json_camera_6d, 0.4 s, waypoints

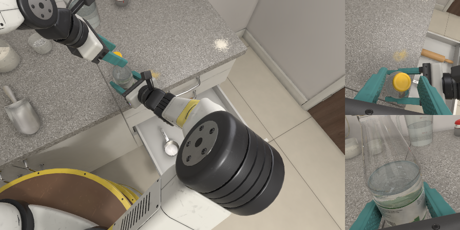R -182 -130 764, -67 -44 60, 69 -66 29, 63. L -164 -175 620, 36 6 93, 59 76 -28, 55. Camera 1150, 3 -37 -93
{"right": {"position": [-0.182, -0.130, 0.764], "rotation": [-0.267, -0.608, -0.747, 0.689, -0.663, 0.293], "gripper": 0.063}, "left": {"position": [-0.164, -0.175, 0.620], "rotation": [0.723, -0.647, -0.241, 0.588, 0.760, -0.275], "gripper": 0.055}}

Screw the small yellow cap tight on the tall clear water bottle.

{"right": {"position": [-0.182, -0.130, 0.764], "rotation": [-0.268, -0.608, -0.747, 0.689, -0.663, 0.293], "gripper": 0.052}, "left": {"position": [-0.164, -0.174, 0.621], "rotation": [0.837, -0.546, -0.021, 0.517, 0.804, -0.293], "gripper": 0.055}}
